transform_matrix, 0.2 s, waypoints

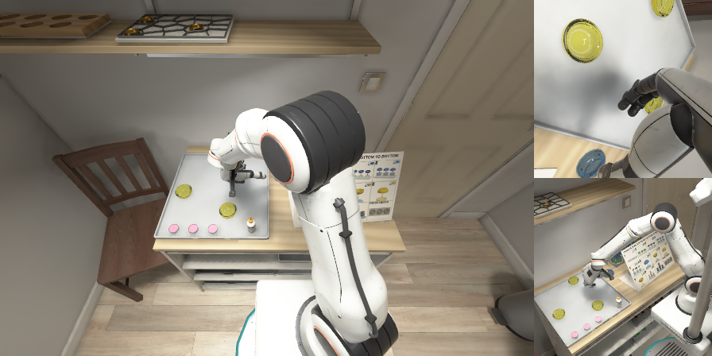R 597 224 130, 37 -63 -68, 35 77 -53, 98, tips 21 7 177, 34 126 178, 9 126 178, -14 57 94, -30 55 84. Base. Head 0 50. Camera 18 158 828, 64 0 -77, 0 -100 0
matrix: -0.862 0.347 0.370 0.597 0.040 0.773 -0.633 0.224 -0.506 -0.531 -0.680 0.130; gripper: 0.098; thumb: 0.021 0.007 0.177; index: 0.034 0.126 0.178; middle: 0.009 0.126 0.178; ring: -0.014 0.057 0.094; little: -0.030 0.055 0.084
base: 0.000 0.000 0.000
head: -0.001 0.881

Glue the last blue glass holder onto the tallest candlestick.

matrix: -0.838 0.429 0.337 0.598 0.171 0.793 -0.585 0.215 -0.518 -0.432 -0.738 0.121; ring: -0.014 0.058 0.093; little: -0.030 0.055 0.085
